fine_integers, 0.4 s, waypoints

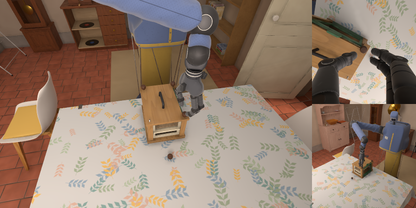R 828 -12 244, 0 -1 -100, 90 43 0, 37, tips 0 -31 176, 15 29 178, -15 29 178. Base. Camera 1288 -224 785, -67 11 -73, 16 99 0
82827,-1212,24372,16739,26533,-103,3729,0,-3071,17613,1517,2906,17806,-1517,2909,17832,0,0,0

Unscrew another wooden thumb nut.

82491,-1179,21956,16732,26551,-103,3734,0,-3080,17610,1517,2899,17798,-1517,2899,17838,1,7,1
